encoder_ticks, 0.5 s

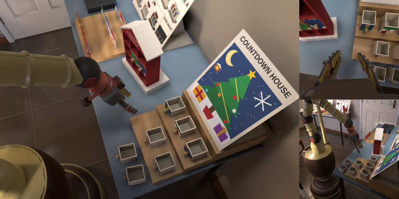R joints -11 -10 26 111 0 30 0, 547 98 907, 38 7 -92, 18 -98 -1, 61. Torso joints 24. Base. Camera 474 -325 1639, 18 48 -86, 94 -35 0
1928,1931,2344,3312,2052,2394,2051,61,24,0,0,2048

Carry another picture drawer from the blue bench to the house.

2062,1818,2365,3442,2069,2362,2008,61,24,0,0,2048
